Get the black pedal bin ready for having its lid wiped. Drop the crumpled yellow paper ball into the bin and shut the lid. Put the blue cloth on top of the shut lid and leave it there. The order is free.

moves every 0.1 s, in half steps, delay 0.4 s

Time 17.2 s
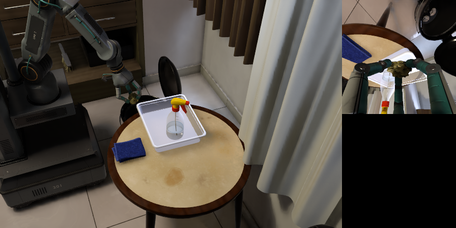C544 R459762551532594492565484574038t500473645i522513645m475513646e384648567

R511550613501468510500
R512560608501468510500
R516568604501468510500
R517574600501470510500
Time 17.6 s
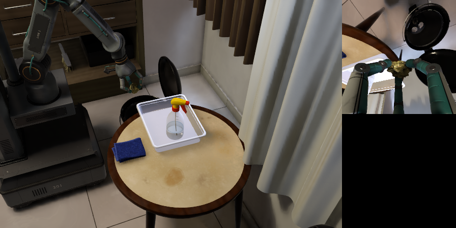C544 R459766573527596498551487585038t500473645i522513645m475513646e387649574

R522584586499474509500
R524596571498478511500
R522608554497484510500
R520616541497488510500
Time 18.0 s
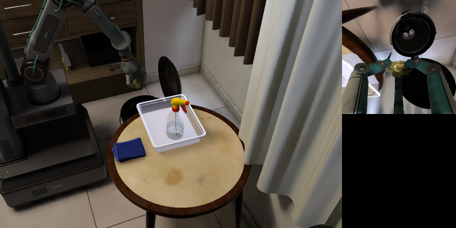C544 R461776592521598503534490594038t500473645i522513645m475513646e398654582

R514622529497492510500
R511624520497492510500t499506498i495498499m512495496
R509622517497494510500
R510622515498496508500
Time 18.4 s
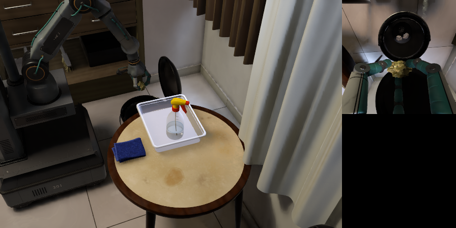C544 R465792606514599504521493598038t500473645i522513645m475513646e412666592

R511620513498496508500
R510616510498498508500t499506498i493498498m511493495
R505604507499498506500
R501590505500498504500
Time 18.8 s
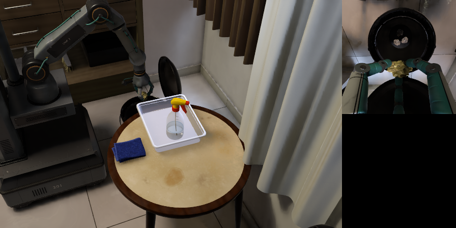C544 R467814611507600502516497599038t500473645i523513646m476513646e426683598

R499568502
R499550502499500502500i493499498
R500528500
hold
